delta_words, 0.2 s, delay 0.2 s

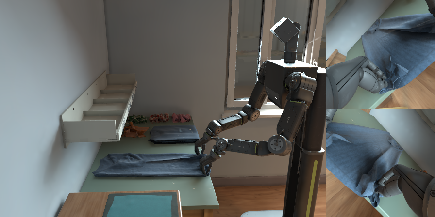R 214 851 1651, 0 100 0, -99 0 -12, 0, tips 12 33 105, 19 42 105, 4 41 106, -11 39 103, -23 40 92. L 217 851 1441, 0 100 0, 100 0 -7, 0, tips 13 -27 104, 18 -39 105, 3 -38 105, -10 -39 103, -23 -40 92. Base. Camera 867, -1 31 95, 100 2 0

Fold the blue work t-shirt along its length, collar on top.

R right 5 up 5 near 1 tipaway 0t506536478i496479488m501488493r500500500l500500500 L right 4 up 6 near 1 tipaway 0 open 1t504465483i497519490m501510494r500500500l500500500
